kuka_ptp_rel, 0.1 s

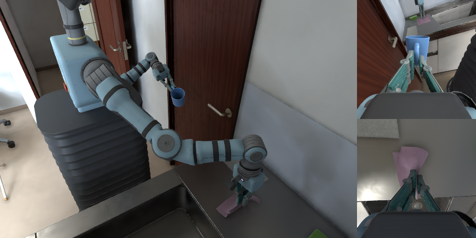R joints 28 62 53 48 -95 -34, 319 -638 56, 0 -8 -100, 2 -100 8, 2. L joints 24 2 96 73 -98 -78, 410 5 132, 2 -94 -35, -96 7 -26, 10. Torso joints 357. Camera -91 -896 745, 40 67 -62, 86 -51 0

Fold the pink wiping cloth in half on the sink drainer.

R: PTP_REL {A1 0.62, A2 -0.76, A3 -2.07, A4 -1.64, A5 1.72, A6 -1.18}
R: GRIP(0.3)
L: PTP_REL {A1 -0.03, A2 0.01, A3 0.06, A4 0.02, A5 0.00, A6 0.02}
L: GRIP(0.0)
